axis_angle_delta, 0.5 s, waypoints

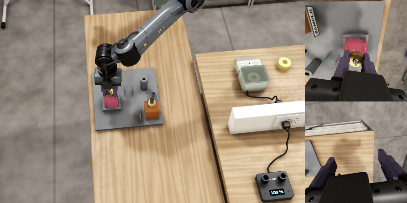R 463 17 260, 0 0 -100, 0 -100 0, 94. L 415 442 94, 0 0 -100, 96 -28 0, 29. Base. Camera 491 1451 1474, -13 -56 -82, -98 21 1

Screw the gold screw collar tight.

right position: 0.0 0.0 0.0
left position: 0.1 0.0 0.0; rotation: 0.00 0.00 -1.00 56.9; gripper: 0.0
base: 0.0 0.0 0.0
